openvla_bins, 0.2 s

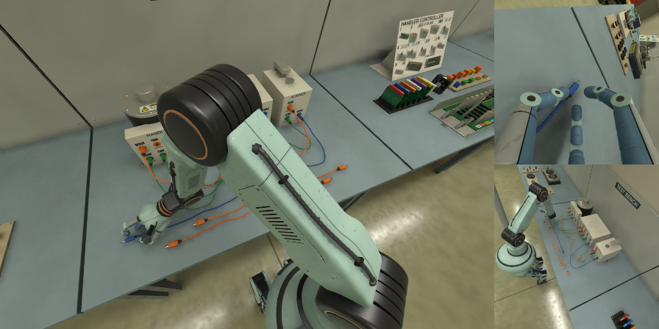R -359 220 618, -76 58 29, -60 -80 6, 28, tips 0 -22 147, 19 11 147, -19 11 147. Base. Head -22 55. Camera 670, 0 -57 -82

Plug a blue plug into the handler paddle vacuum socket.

118 136 129 128 130 130 50 128 128 128 128 128 128 128 128 128 128 128 128 128 128
